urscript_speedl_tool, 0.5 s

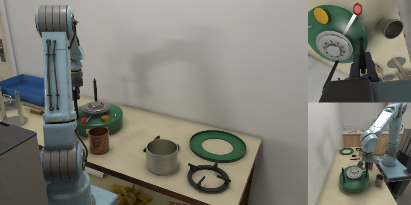R -325 499 1169, 0 100 0, -79 0 -62, 12. Camera 668, 0 41 91, 100 -1 0

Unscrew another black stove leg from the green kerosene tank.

speedl(in_tool([-0.010, 0.006, 0.000, 0.00, 0.00, -2.00]), a=5)
rq_move(255)
